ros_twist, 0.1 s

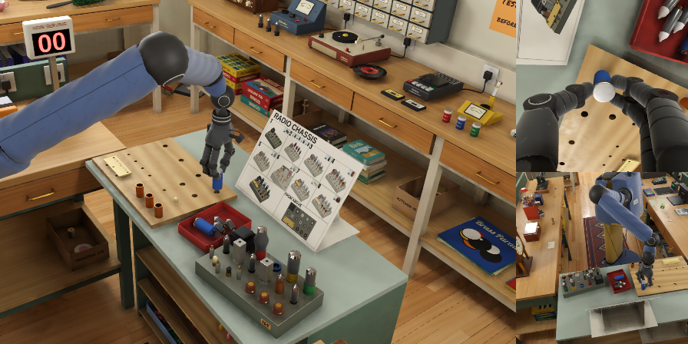R 593 -790 103, -3 2 -100, -87 49 3, 23, tips 0 -23 176, 15 22 178, -15 23 178. Base. Camera -1025 -982 1127, 85 3 -53, 8 -99 6

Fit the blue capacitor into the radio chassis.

twist: {linear: {x: -0.068, y: -0.044, z: 0.172}, angular: {x: 0.00, y: 0.00, z: 0.00}}
gripper: {position: 0.008}
thumb: {thumb_x: 0.000, thumb_y: 0.007, thumb_z: 0.010}
index: {index_x: 0.000, index_y: 0.000, index_z: 0.000}
middle: {middle_x: 0.000, middle_y: 0.000, middle_z: 0.000}
cmd_vel: {linear: {x: 0.000, y: 0.000}, angular: {z: 0.00}}
